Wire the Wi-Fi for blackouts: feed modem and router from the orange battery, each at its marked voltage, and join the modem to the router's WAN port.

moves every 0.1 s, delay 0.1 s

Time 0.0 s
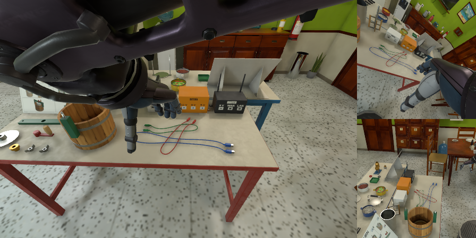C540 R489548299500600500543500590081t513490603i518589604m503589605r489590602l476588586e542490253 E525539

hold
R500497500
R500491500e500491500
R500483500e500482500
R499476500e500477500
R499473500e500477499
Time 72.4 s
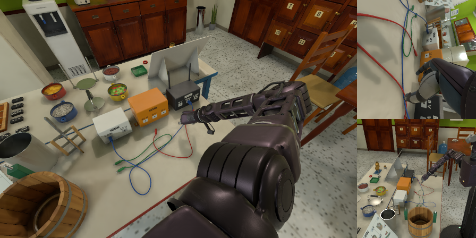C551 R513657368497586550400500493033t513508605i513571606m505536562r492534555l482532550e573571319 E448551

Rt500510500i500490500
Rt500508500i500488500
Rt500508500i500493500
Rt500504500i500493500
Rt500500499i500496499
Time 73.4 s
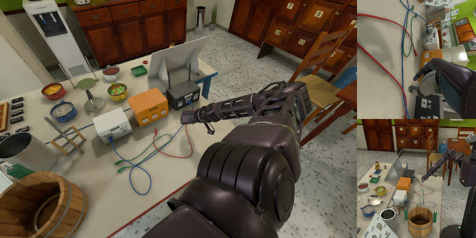C551 R513657368497586550400500493008t513525604i513553606m505537562r492534555l482532550e573571319 E448551

R499513501
R499516502
R499517502
R499516501
R499514500
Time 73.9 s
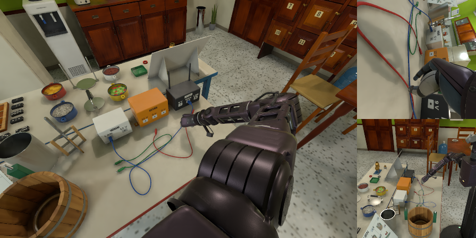C551 R513664369496586550400500493008t513524605i513554606m506536563r492534555l482532550e572578318 E448551

R499512500
R499509499
R499506499
hold
hold
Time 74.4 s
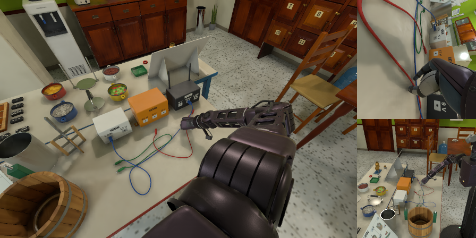C551 R513670369496586550400500493008t513524605i513554606m506536563r492534555l482532550e570585316 E448551

hold
Rt500506500i501494500
hold
Rt500506500i501493500
Rt500506500i501492499
Rt500505500i501492499
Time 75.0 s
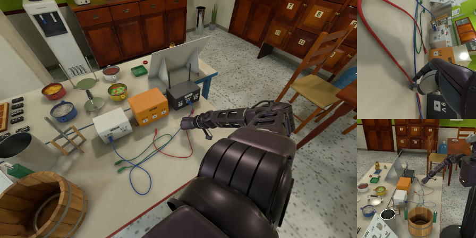C551 R513669370496586550400500493000t513530605i513550606m506536563r492534555l482532550e570585316 E448551

Rt500505500i501492499
Rt500506499i501493498
Rt500507499i501492498
Ri501494498
Rt501512495i502486495m500500498r500500499l500501499
Rt502519492i504479491m500500497r500500497l501500498
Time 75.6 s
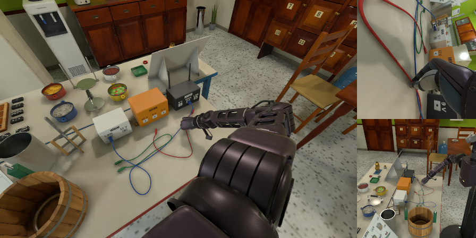C551 R513670370497586550400500493000t513534606i513547606m505536563r492534555l482532550e570585316 E448551

Rt502521491i504477490
Rm500500497l501501498
Rm500500497r500500498l501500498
R499498500r500500498
R498495501500501499500m500500497r500500498l500500498
R497491502r500500498l500500498
R495486503502502500500t501516494i502483493m500500497r500500498
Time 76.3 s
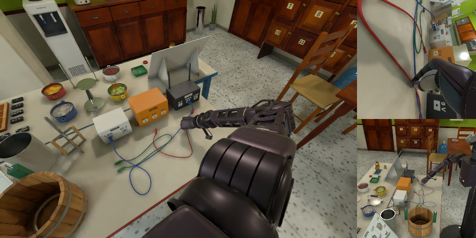C551 R513669370497586550400500494000t513534605i514546606m506537557r492534551l483533546e570584316 E448551

R495483504504503500500t500511496i501487496r500500498l500501498
R493479506507505499500m500500498r500501498l500501499
R492478507509507499500m500501499
R491475508510508499500t501513495i502487495m500501499l500501500
R493474507511508499500t501512496i502488496r499501499
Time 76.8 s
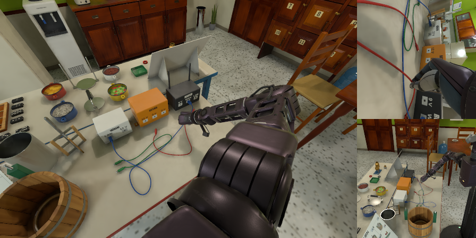C551 R510660373502582558400501501000t513533605i513546606m506537554r492535548l482534544e569574322 E448551

R495473507511508498500
R496473507511508498500
R497473506510508498500
R498473504510507499500
R500473501509507499500
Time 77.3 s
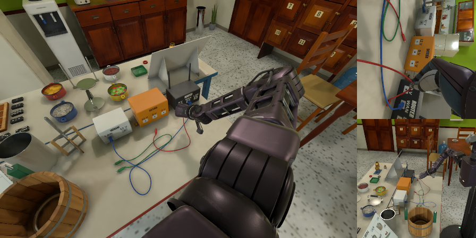C551 R508646377513569571401503516000t513533606i514545606m506538553r491535547l482535543e567564326 E448551

R501473498509507499500
R503476496508506499500
R504480496507505499500t501515495i502487495
R503484496506504499500t501513496i502489496l500500499
R502489497504503499500
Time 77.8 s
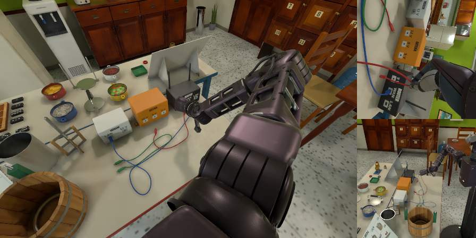C551 R510633377523558578404501527000t513533606i514545606m506538553r491535547l482535543e566555328 E448551

R501493498503502499500i502488496
hold
Rl500500501
hold
hold
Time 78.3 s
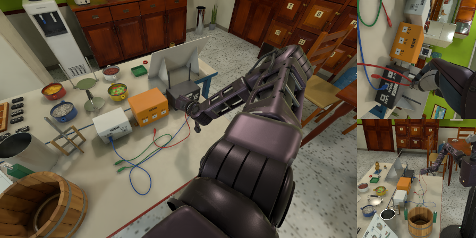C551 R511629376526554580405501530000t513533606i514545606m506538553r491535547l481535543e566553328 E448551

hold
hold
hold
hold
hold
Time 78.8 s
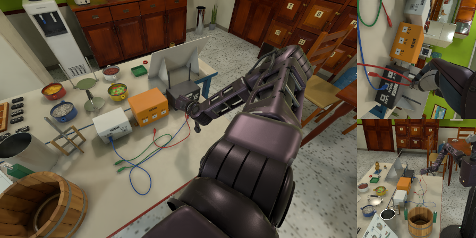C551 R511629376526554580405501530000t513533606i514545606m506538553r491535547l481535543e566553328 E448551

hold
hold
hold
hold
hold
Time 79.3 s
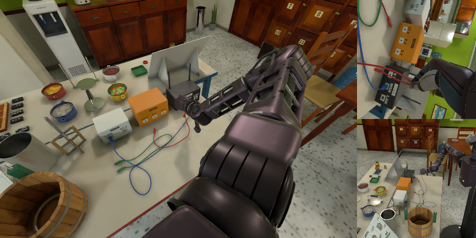C551 R511629376526554580405501530000t513533606i514545606m506538553r491535547l481535543e566553328 E448551

hold
hold
hold
hold
hold
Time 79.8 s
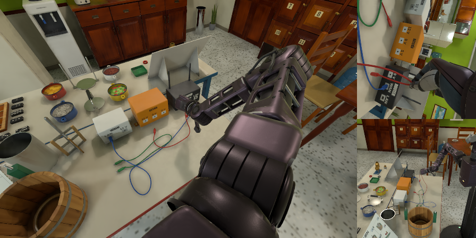C551 R511629376526554580405501530000t513533606i514545606m506538553r491535547l481535543e566553328 E448551

hold
hold
hold
hold
hold
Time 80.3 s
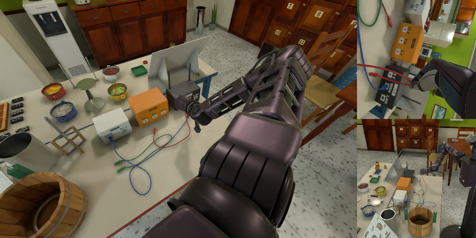C551 R511629376526554580405501530000t513533606i514545606m506538553r491535547l481535543e566553328 E448551

hold
hold
hold
hold
hold
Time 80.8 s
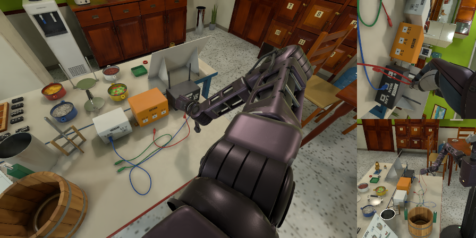C551 R511629376526554580405501530000t513533606i514545606m506538553r491535547l481535543e566553328 E448551

hold
hold
hold
hold
hold
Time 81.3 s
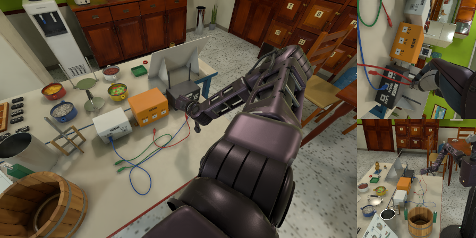C551 R511629376526554580405501530000t513533606i514545606m506538553r491535547l481535543e566553328 E448551

hold
hold
hold
hold
hold
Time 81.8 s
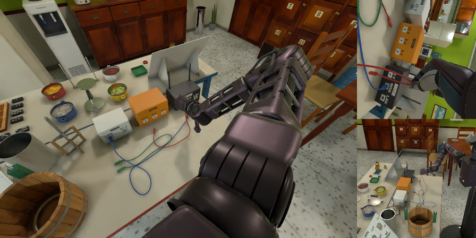C551 R511629376526554580405501530000t513533606i514545606m506538553r491535547l481535543e566553328 E448551

hold
hold
hold
hold
hold
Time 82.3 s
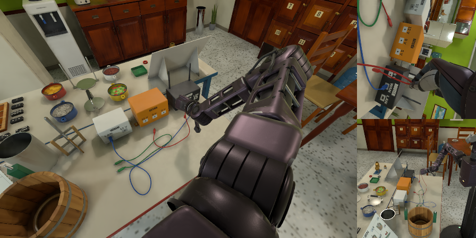C551 R511629376526554580405501530000t513533606i514545606m506538553r491535547l481535543e566553328 E448551

hold
hold
hold
hold
hold
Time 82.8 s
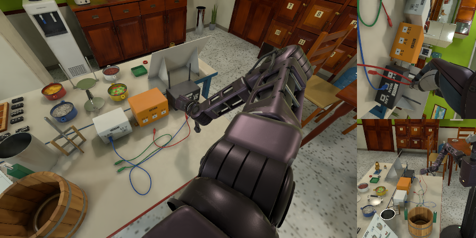C551 R511629376526554580405501530000t513533606i514545606m506538553r491535547l481535543e566553328 E448551

hold
hold
hold
hold
hold
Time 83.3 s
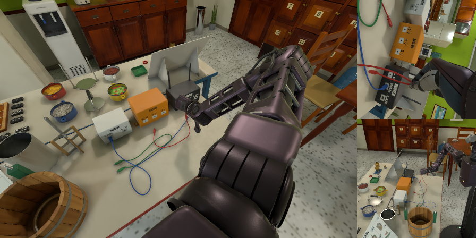C551 R511629376526554580405501530000t513533606i514545606m506538553r491535547l481535543e566553328 E448551

hold
hold
hold
hold
hold
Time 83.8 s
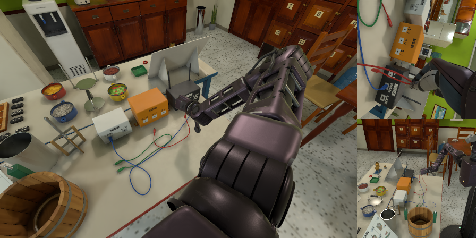C551 R511629376526554580405501530000t513533606i514545606m506538553r491535547l481535543e566553328 E448551

hold
hold
hold
hold
hold
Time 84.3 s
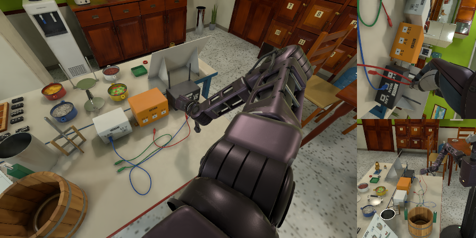C551 R511629376526554580405501530000t513533606i514545606m506538553r491535547l481535543e566553328 E448551

hold
hold
hold
hold
hold
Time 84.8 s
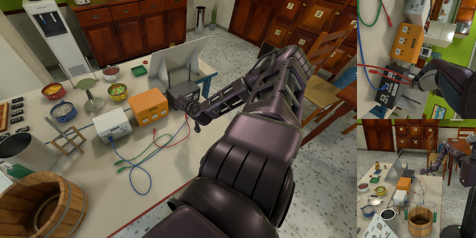C551 R511629376526554580405501530000t513533606i514545606m506538553r491535547l481535543e566553328 E448551

hold
hold
hold
hold
hold
